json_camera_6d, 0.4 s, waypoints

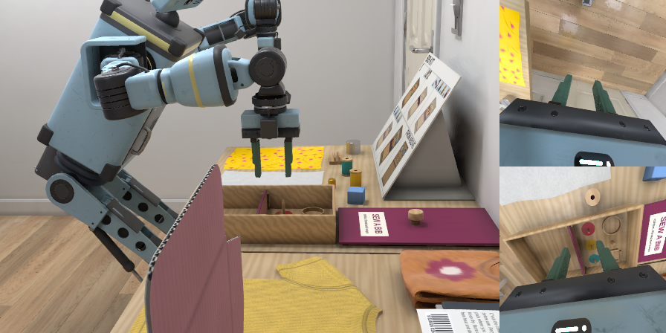R 47 8 1204, 6 95 29, 99 -1 -15, 50. L 58 -291 1904, 5 95 29, 10 -30 95, 40. Base. Camera 467, -5 -95 -29
{"right": {"position": [0.047, 0.008, 1.204], "rotation": [0.136, -0.297, 0.945, 0.989, -0.013, -0.146], "gripper": 0.050}, "left": {"position": [0.058, -0.291, 1.904], "rotation": [-0.994, 0.021, 0.109, 0.098, -0.298, 0.949], "gripper": 0.040}, "base": [0.000, 0.000, 0.000]}

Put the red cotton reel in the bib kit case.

{"right": {"position": [0.089, -0.007, 1.265], "rotation": [0.136, -0.298, 0.945, 0.989, -0.009, -0.146], "gripper": 0.050}, "left": {"position": [0.058, -0.291, 1.904], "rotation": [-0.994, 0.021, 0.108, 0.097, -0.297, 0.950], "gripper": 0.040}, "base": [0.000, 0.000, 0.000]}
